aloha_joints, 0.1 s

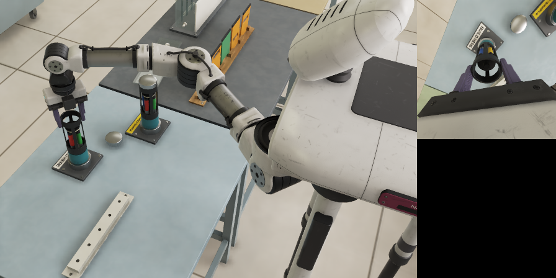R joints 39 99 -93 67 100 -91 69, 872 -60 201, 0 0 -100, -65 -76 0, 59. Torso joints 673. Base. Camera 152 759 1205, 23 -66 -72, -93 -37 5
[0.683, 1.736, -1.614, 1.171, 1.739, -1.596, 1.197, 0.54, 0.673, 0.000, 0.000, 0.000]

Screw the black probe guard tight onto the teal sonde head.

[0.686, 1.754, -1.639, 1.178, 1.766, -1.579, 1.659, 0.46, 0.673, 0.000, 0.000, 0.000]
